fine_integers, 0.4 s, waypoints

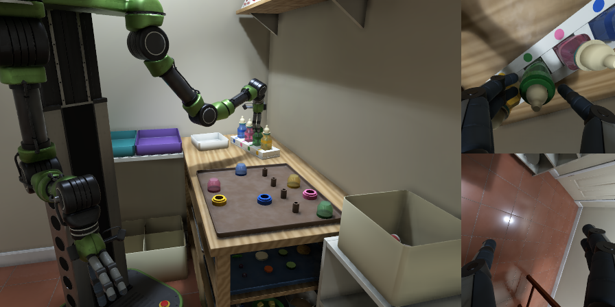R 471 -320 829, 66 -17 -73, 71 -18 68, 126, tips 0 -75 146, 12 74 147, -12 74 147. L 228 830 933, 0 -1 -100, -34 94 -1, 59, tips 0 39 145, 12 -38 147, -12 -38 146. Base. Camera 994 -642 1350, -51 80 -32, 84 54 0
47066,-31965,82948,19631,15220,5937,12610,0,-7487,14558,1151,7368,14672,-1152,7368,14672,22827,82988,93256,5455,-30919,119,5940,0,3868,14507,1151,-3782,14663,-1152,-3781,14645,0,0,0

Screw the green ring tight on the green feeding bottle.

47066,-31977,82948,19629,15219,5937,12610,0,-7483,14560,1152,7360,14675,-1151,7360,14675,22854,83040,93198,12398,-28865,158,5974,0,3816,14511,1152,-3788,14668,-1151,-3734,14649,4,-10,-5
